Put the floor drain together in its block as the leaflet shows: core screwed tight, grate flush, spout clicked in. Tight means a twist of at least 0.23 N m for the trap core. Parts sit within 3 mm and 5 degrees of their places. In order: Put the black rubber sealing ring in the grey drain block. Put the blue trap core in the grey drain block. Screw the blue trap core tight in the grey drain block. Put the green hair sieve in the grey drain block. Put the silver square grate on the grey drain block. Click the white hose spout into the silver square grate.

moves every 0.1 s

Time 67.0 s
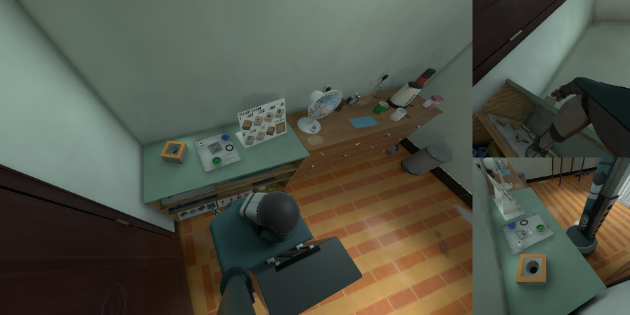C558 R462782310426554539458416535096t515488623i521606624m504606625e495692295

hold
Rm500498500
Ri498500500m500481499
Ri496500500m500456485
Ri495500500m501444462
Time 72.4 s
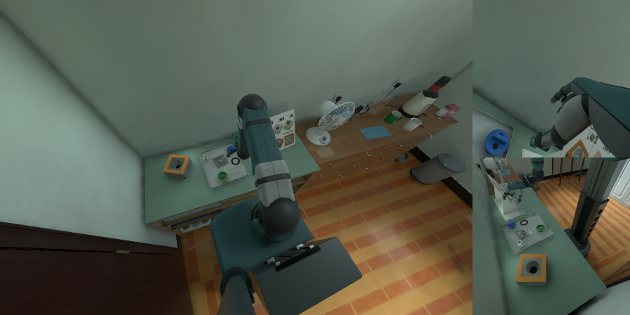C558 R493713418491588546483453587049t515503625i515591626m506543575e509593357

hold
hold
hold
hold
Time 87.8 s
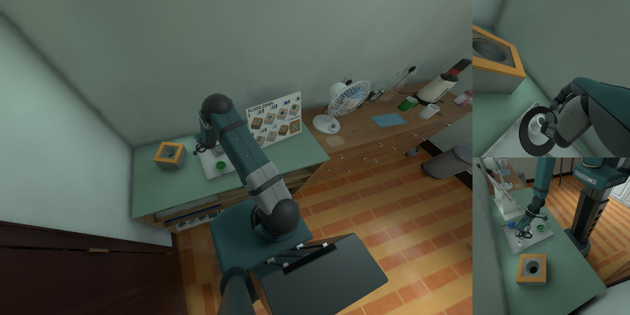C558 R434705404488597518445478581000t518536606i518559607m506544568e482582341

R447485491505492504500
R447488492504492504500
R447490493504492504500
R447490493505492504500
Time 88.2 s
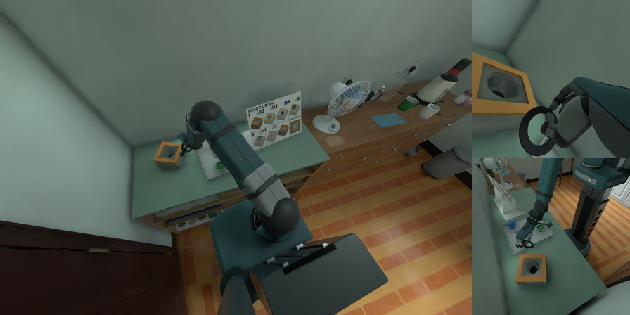C558 R411700401480595523438470572000t518536606i518559607m506544568e474583336

R448491493505493504500
R449492492504493504500
R452494491504494504500t500502499
R456494493503495504500i500498500m500500499
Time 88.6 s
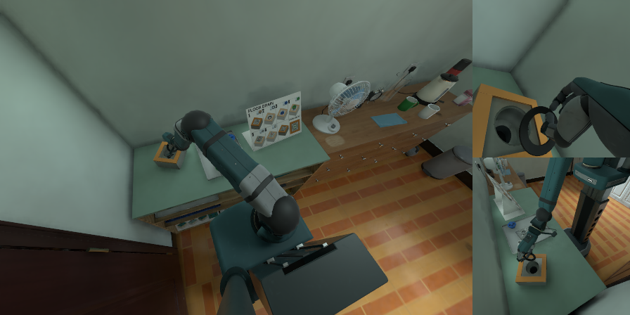C558 R391697399473593526433462564000t518537606i518559607m506544568e467589332

R466498495503496504500i500498499
R476502496502497503500t500503499m500500498
R487508497i501497499m500500498
R496511498t500501499i500499500m500500499
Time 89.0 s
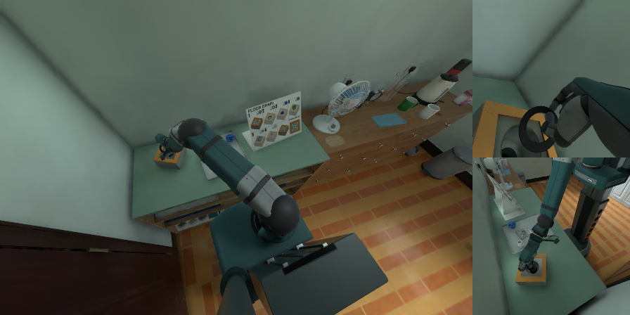C558 R381699397469591527432459561000t518537606i519558607m506544565e463595331

R500508499
Rt500502499m500500501
hold
hold
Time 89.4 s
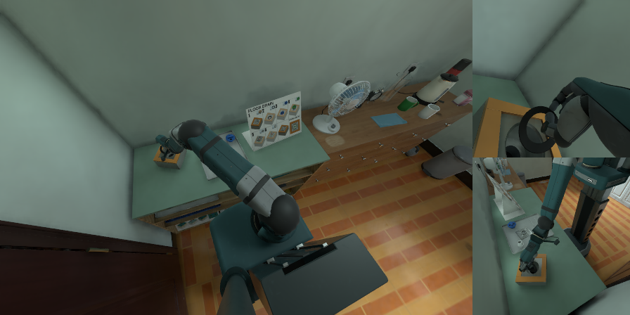C558 R381700397469591527432459561000t518537606i518558607m506544566e463597331

R501500500500500499500
R501502500499500498500i500498500
R501503500498500498500
R502504500497500497500
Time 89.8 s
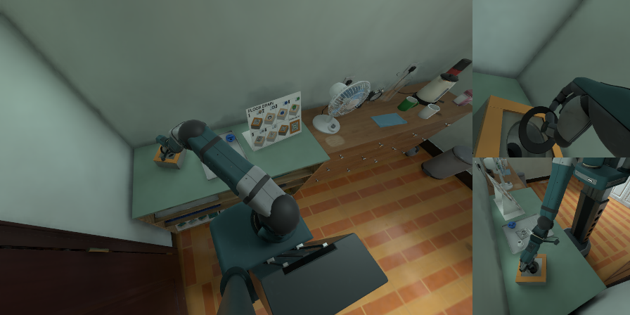C558 R382701397471592525431462561000t518537606i518558608m506544566e463597331

R502504501497500497500t500503498
R502504501497500497500
R502504500497500497500m500500499
R502504500497500496500i500498499
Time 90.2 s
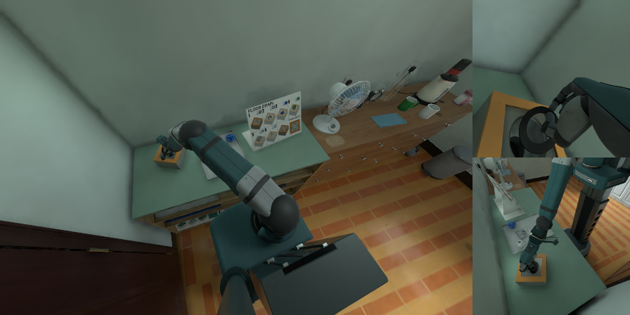C558 R383703397475594522430467563000t518537606i518558608m506544566e463597331

R502504501497500496500
R501505501497500497500
R501507500498500498500t500504498
R501507500499500499500
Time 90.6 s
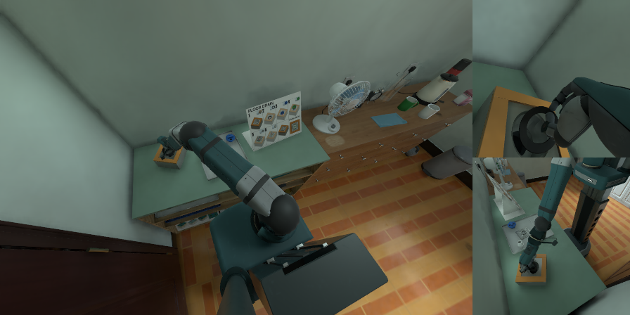C558 R383706397480596518428473564000t518537606i518558608m506544565e463599331

hold
R500501500
hold
hold
R500502500
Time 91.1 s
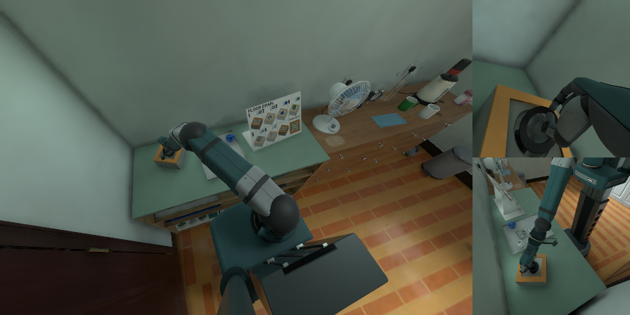C558 R383706397480596518428473564000t517537606i518558608m506544565e463600332

R499504500
R499507500
R500509499
R500509499
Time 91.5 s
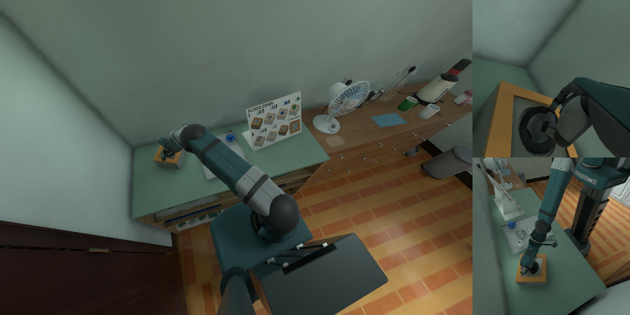C558 R383710397480596518428473564000t517537606i518558608m506544565e463602332

R500508499
R501507499
R502507498
R502507497
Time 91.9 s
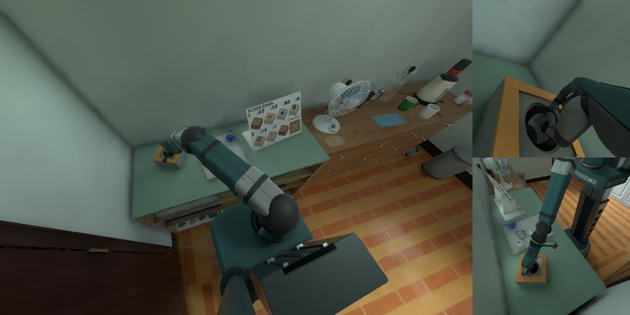C558 R384712397480596518428473564000t517537606i518558608m506544565e462605332

R502507496
R502506497
R501505498
hold
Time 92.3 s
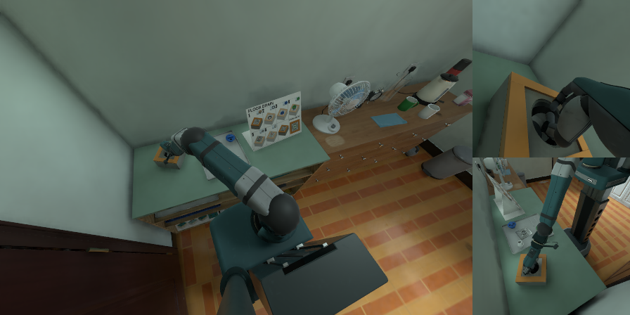C558 R384715395480596518428473564000t517538606i518558608m506544565e462606332

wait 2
Rt500502499i500498499
Rt500499500i500499500
Rt500498500i500502500
Rt500495501i499505500
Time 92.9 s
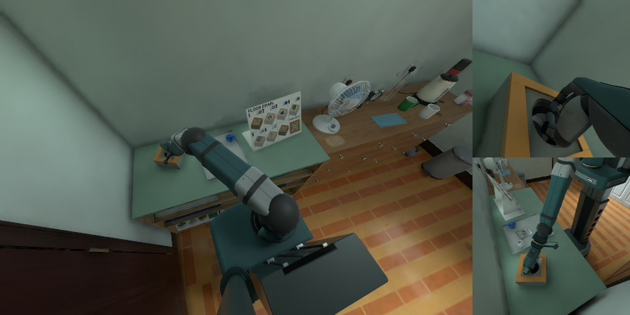C558 R384715395480596517428473564000t517537606i518558608m506544565e462606332

Rt500496500
Rt500496500m500500502
R500500500i500501500m500499505
Rt500498500m500500506
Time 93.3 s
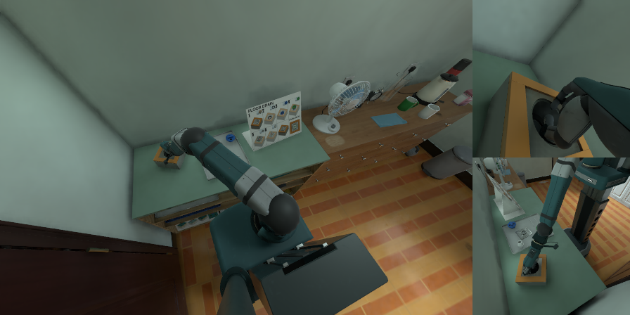C558 R384715395480596517428473564006t517533606i518563608m506544566e462606332

Rm500500506
Rm500500504
R501496500500500499500m500500502
R502491499m500500502
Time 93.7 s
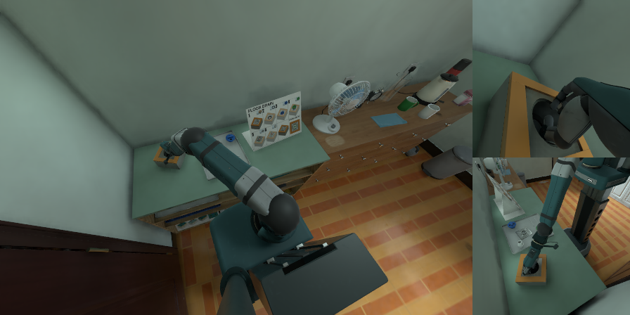C558 R384715395480596517428474564007t517531606i518563608m506544573e462606332

R503484497498500498500
R504478495496500496500
R506476493494500493500
R507478492492500491500
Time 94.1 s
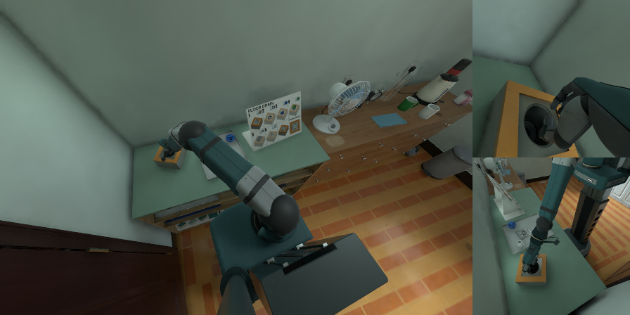C558 R386707393486598513426481565007t517531606i518563608m506544574e463597331

R507482493492500490500
R505485494492500491500
R504489496494500493500
R503493497496500495500
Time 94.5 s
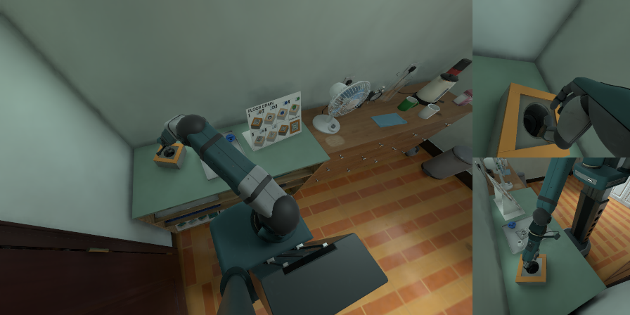C558 R389700390497600502425497566007t517531606i518563608m506544574e464590329

R503497498
R501498499499500499500
hold
hold
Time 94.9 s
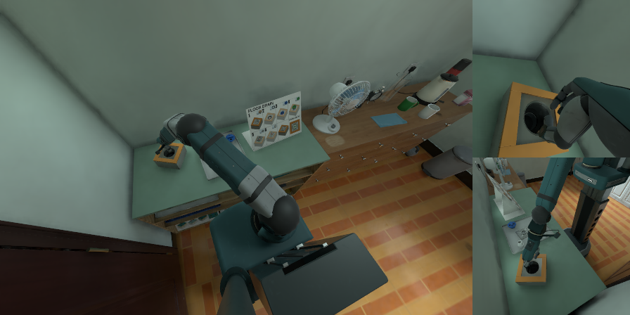C558 R390700389500600500425500566007t517531606i518563608m506544574e464589329

hold
Rt500499501i499501502
Rt501492509i498509511
Rt501480517i497525517
Rt502466517i497534514
Rt499468509i500529506
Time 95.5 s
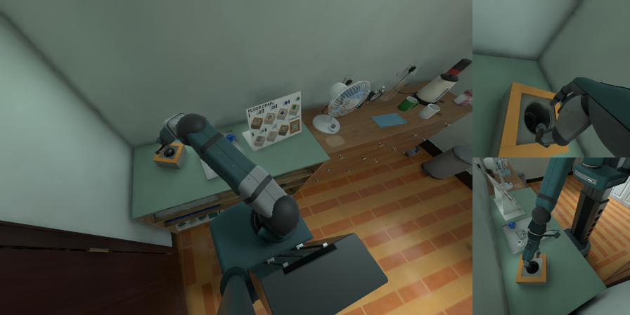C558 R390700389500600500425500566038t519512623i514587625m506544574e464589329

Rt497476500
Rt496488497i501508498
hold
hold
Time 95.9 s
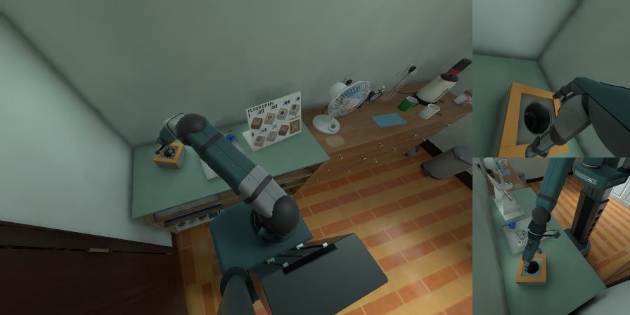C558 R390700389500600500425500566069t516489623i515604624m506544574e464589329

Rt500499500
hold
hold
R508501504500501500500t500511502i500495502
R517502508500503500500t500517502i500489502
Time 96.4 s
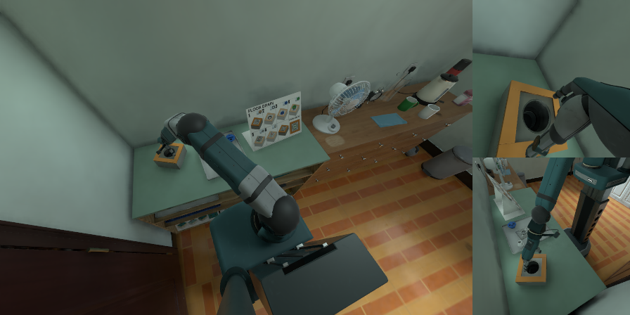C558 R391700390500600500425500566070t515489623i515605624m506544574e465589330

R528503512500505500500t500515501i500484502
R537504516500506500500t500510500i500487500
R543505520500507500500t500510499i500490499
R547505522500508500500t500512500i500490500
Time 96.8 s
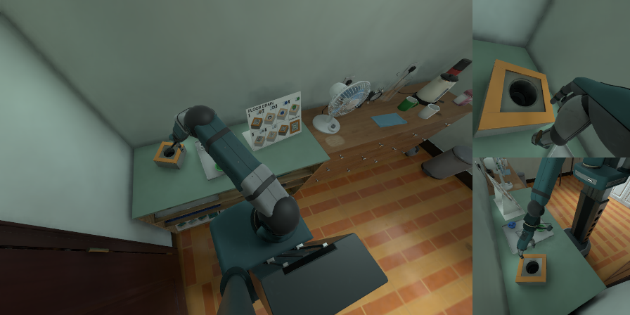C558 R407702397500600500432500574042t515508624i515586625m506544574e470586334

R550506523500509500500t500513500i500488500
R551505523500509499500t500511500i500487500
R551503523499509499500t500509500i500488500
R550503524500509500500t500508500i500493500
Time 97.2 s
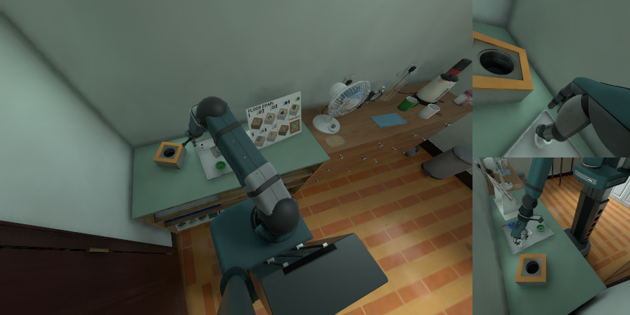C558 R428703407500600500443500582021t515521625i515572626m506544574e479583340

R550504525500510500500t500502500i500495500
R551506525500510500500t500503500i500496500
R552507523500509500500t500503499i500495499
R552508522500509499500t501514496i502486496m500500497
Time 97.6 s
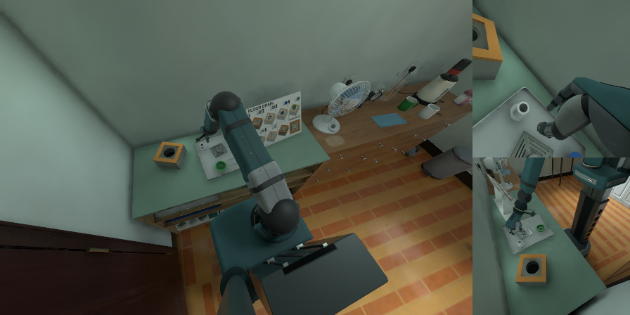C558 R449706417500600500455500589014t515526624i516566625m506544574e488583345

R552507523500510500500t500505499i500495499m500500499
R552506523500510500500t501510498i501490498m500500498
R553507522500510500500t499494502i498508502m500500502
R551509522500509499500i499507502
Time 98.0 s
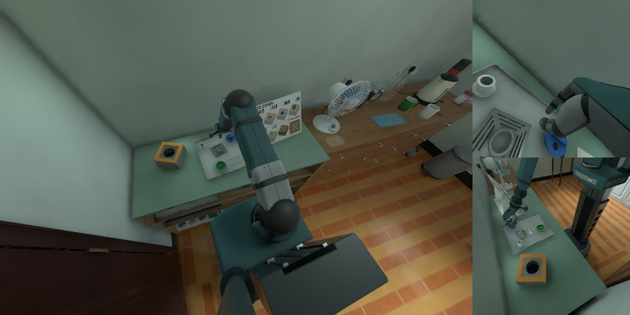C558 R470709426500600500469500595005t515532623i516561624m507544573e498584351

R546510520500508499500
R539510516500507500500
R527510511501505500500
R515511506
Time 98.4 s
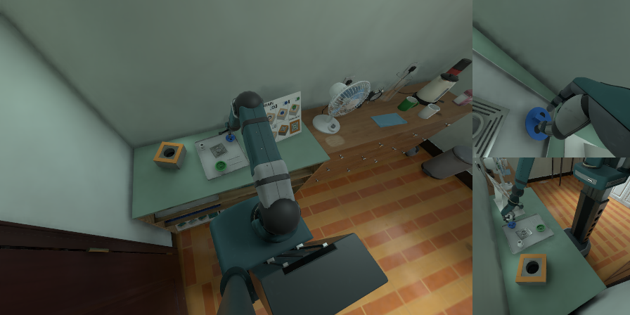C558 R484714432500600500477500597013t515527624i515566626m507544575e506589355

R506507502
R502502501500500500500
hold
hold
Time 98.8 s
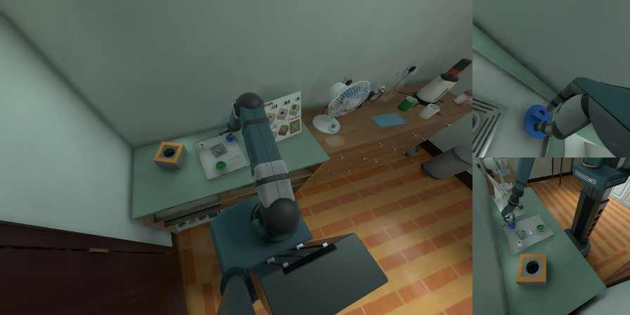C558 R485715432500600500477500597013t515527624i515566626m507544575e507590355

R501503500
R501507501
R500510501
R500510501
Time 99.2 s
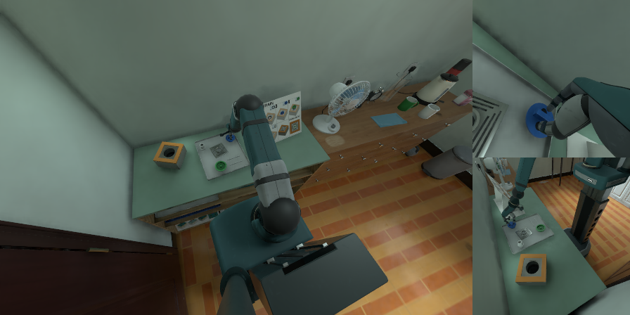C558 R485717432500600500477500597013t515527624i515566626m507544575e507593356

R500508500
R500506500
R500503500
hold
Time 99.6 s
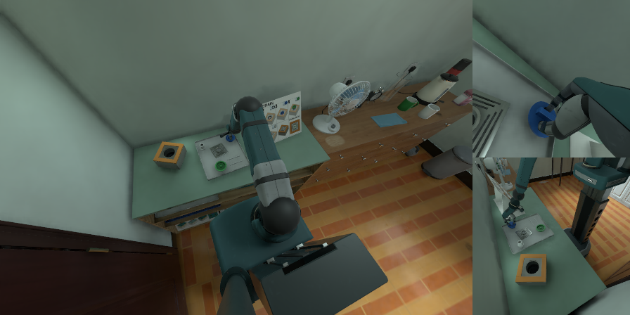C558 R485720432500600500477500597013t515527624i515566626m507544575e507595356

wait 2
Rt500506500i500494500
hold
Ri500494500
Rt501505500i501493500
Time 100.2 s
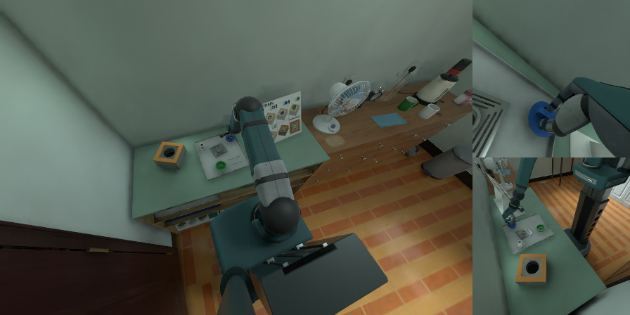C558 R485720432500600500477500597005t515532624i515561626m507544574e507595356

Rt500504500i501494500
Rt500504500i501493500
Rt500504499i501494498
Rt501513496i502485494m500500497
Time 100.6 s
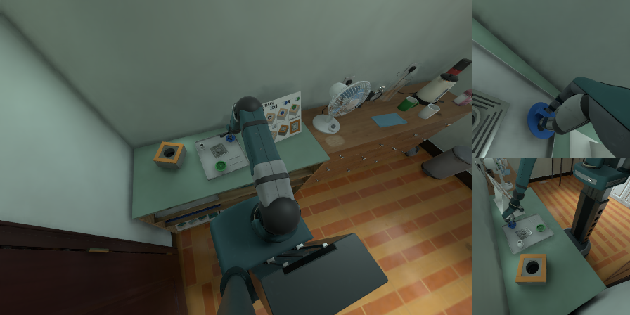C558 R485720433500600500477500597002t515534625i516558627m507544574e507595356

Rt502521491i504478489
Rt503524490i505477489m500500497
R500497500t503524490i505477489m500500497
R501493500m500500497
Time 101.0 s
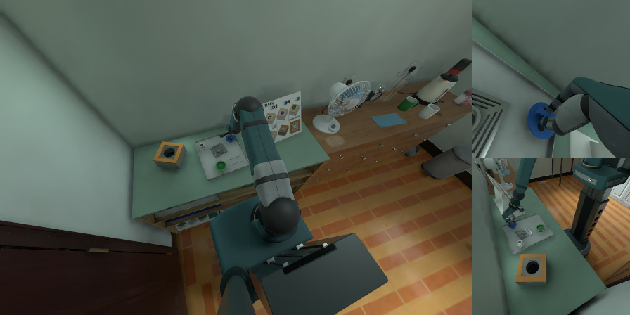C558 R485720432500600500477500597000t515535624i516556625m507544571e507595356

R501489501m500500497
R501485501t503523491m500500497
R500485500
R500488500m500500497
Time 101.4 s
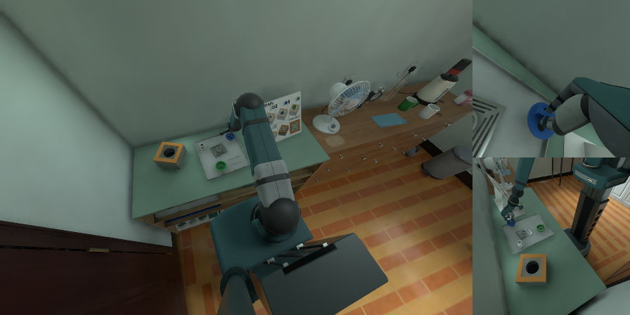C558 R485714433500600500477500597000t515535624i516555625m507544567e507590355

R500494500
R501497500m500500497
hold
hold
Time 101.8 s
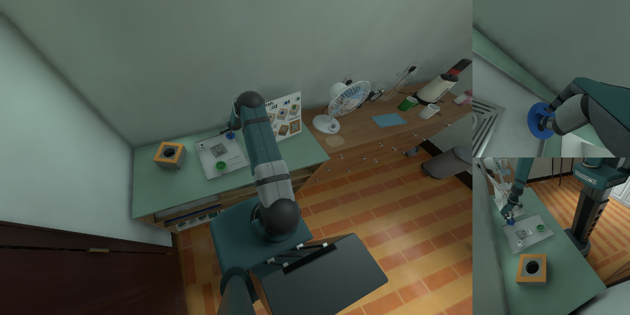C558 R485713433500600500477500597000t515535624i516555625m507544564e507589355

Rm500501498
R496499499
R491496497500499500500
R482492493500497500500
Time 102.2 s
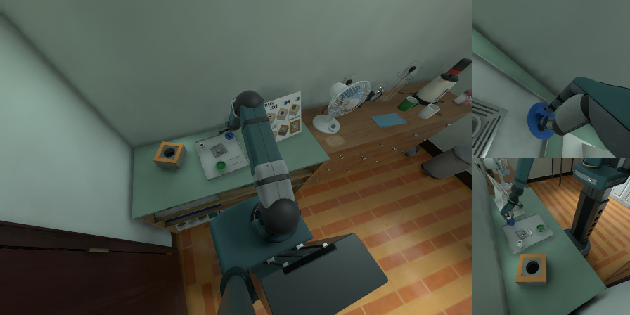C558 R483711432500600500476500597000t515535624i516555625m507545563e506588354

R473490488500495500500
R465489485500493500500
R458487483500492500500
R452487481500491500500
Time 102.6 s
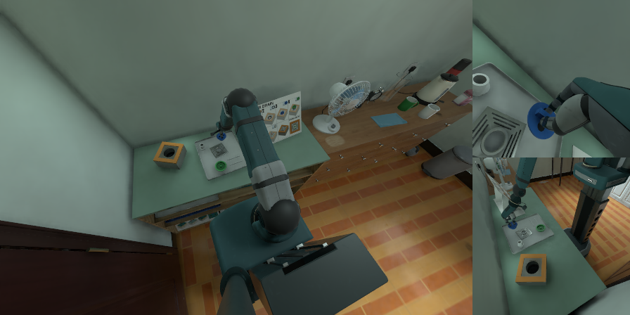C558 R468707425500600500466500594000t515535624i516555625m507545563e500584351

R449488480500490500500
R447489479499490500500
R447489480499491500500
R447489480500491500500
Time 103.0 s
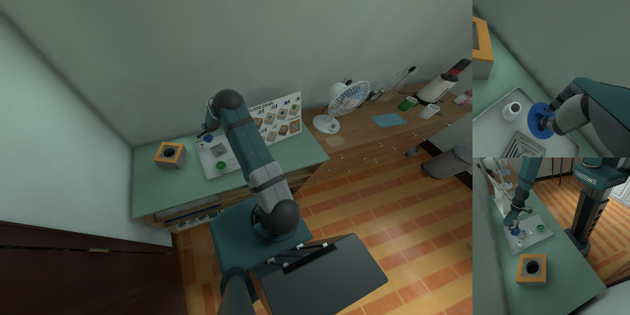C558 R449702418500600500455501589000t515535624i516555625m507545563e490581345

R447489479500490500500
R447489478500490500500
R446490478500491501500
R446491478500491501500
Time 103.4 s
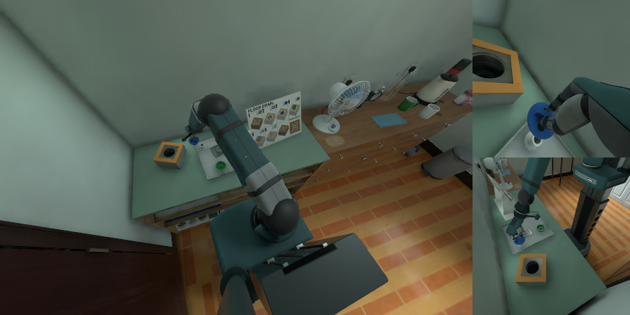C558 R424697408500600500441500581000t515535624i516555625m507545563e481580340

R447491479500491500500
R449492480500491500500
R449494480500492500500
R450495481500492500500
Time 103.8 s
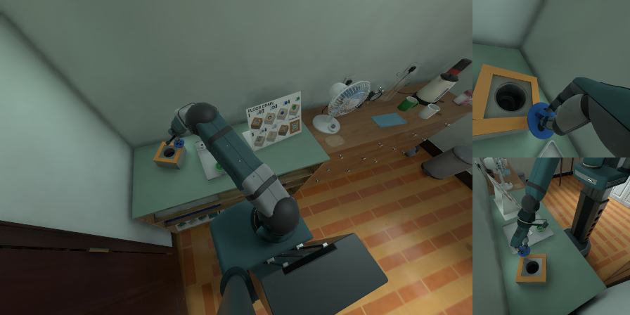C558 R402695400501600499431501573000t515535624i516555625m507545563e472584334

R452496483500493500500
R459498485500494501500
R470503487500496501500
R483508490500497501500
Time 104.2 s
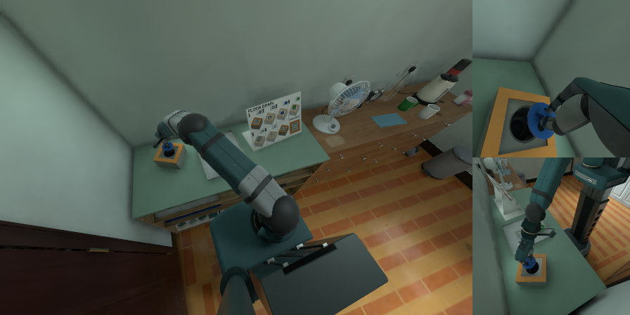C558 R387695395501600499426501567000t515535624i516555625m507545563e465590331

R493511495t504524490i504477490
R498510498
R500505499
hold
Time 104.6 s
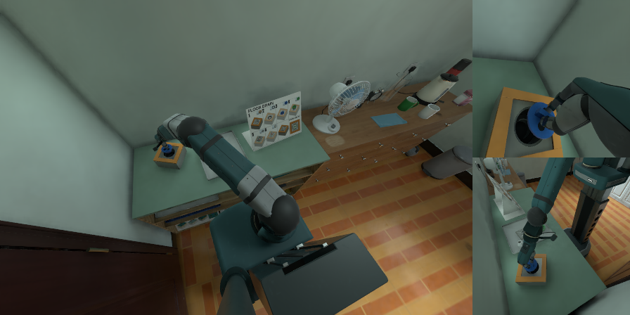C558 R386698394500600500425500566000t515536624i518556626m507545563e464593330

hold
hold
R501503499501500501500
R501506497502500502500
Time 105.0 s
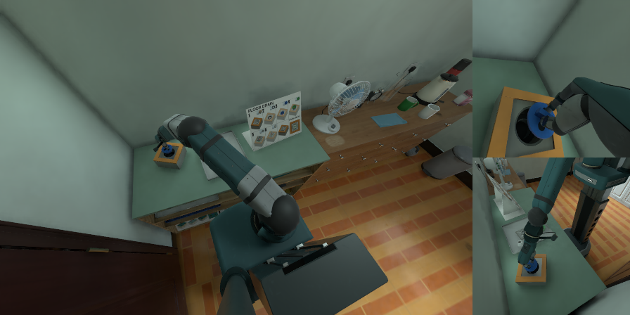C558 R387699393499600501425499566000t515536624i518556626m507545563e464593330

R502512496503500503500
R502516497503500503500
R502515498
R501510499501500501500
